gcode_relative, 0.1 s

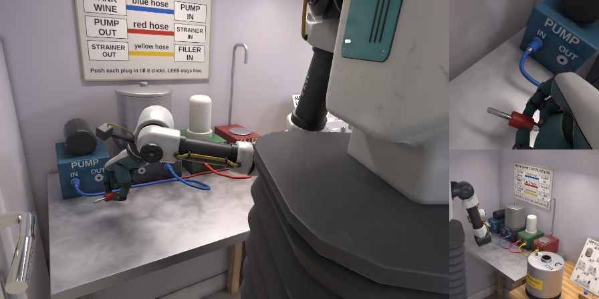R 422 -341 57, 14 28 -95, 64 -75 -13, 4, tips 17 33 106, 18 59 108, 7 45 63, -10 43 56, -22 42 51. Base. Camera 234 284 433, -11 -93 -35, -99 9 6

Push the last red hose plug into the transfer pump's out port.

G91 G1 X3.5 Y-4.6 Z1.4 A0.2 B0.6 C-7.3 S0.0
